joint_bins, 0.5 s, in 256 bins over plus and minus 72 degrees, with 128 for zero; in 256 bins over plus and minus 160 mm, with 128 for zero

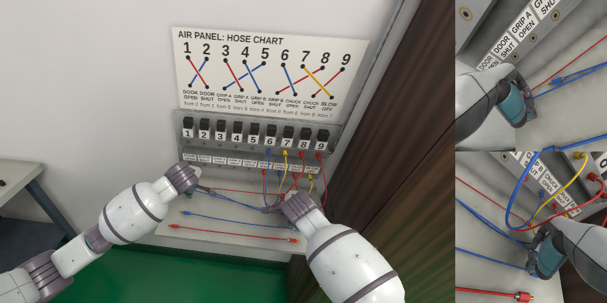R joints 71 34 -71 90 28 -65 45, 818 -118 20, 10 -15 -98, 98 20 7, 0, tips 24 43 133, 27 72 135, 9 55 85. L joints 38 25 -23 103 -2 -91 41, 729 286 21, 0 18 -98, -92 -39 -7, 0, tips 25 -44 133, 27 -72 135, 8 -54 82. Torso joints 537. Base. Camera 276 -102 708, 70 35 -63, 48 -88 4

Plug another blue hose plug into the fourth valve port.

128 131 129 133 128 126 129 0 129 131 127 129 125 127 128 128 125 127 128 128 133 128 124 128 0 128 127 128 128 129 128 128 127 127 128 128 128 128
